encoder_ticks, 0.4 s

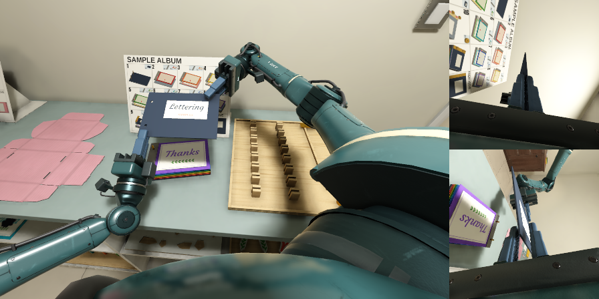R joints 70 47 -52 48 -42 110 -12, 512 -296 232, -23 92 -31, -29 23 93, 18. L joints 66 18 -104 95 113 60 -142, 520 -93 181, 72 -58 38, -30 24 93, 2. Torso joints 355. Base. Head -36 44. Camera 96 -48 487, 58 -42 -70, -59 -81 0
2845,2580,1457,2594,1570,3303,1915,18,2795,2255,869,3130,3336,2725,436,2,355,0,0,2048,1639,2549

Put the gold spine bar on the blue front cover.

2848,2607,1462,2580,1569,3340,1899,30,2794,2255,869,3129,3335,2727,437,0,355,0,0,2048,1640,2549
